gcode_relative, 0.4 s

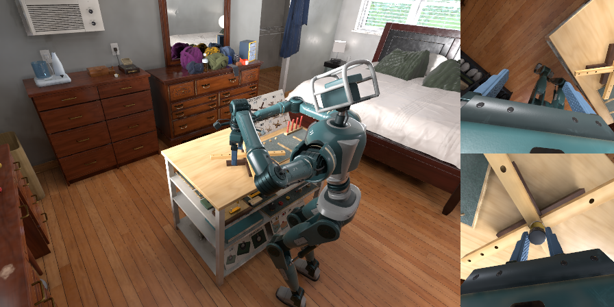R 517 -58 115, -1 0 -100, -49 87 1, 33. L 309 382 387, 0 0 -100, 39 -92 0, 110. Base. Camera -181 1126 978, 48 -68 -55, -81 -59 3

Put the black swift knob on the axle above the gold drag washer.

T1 G91 G1 X1.3 Y-1.8 Z1.1 A0.0 B0.0 C0.0 S0.4
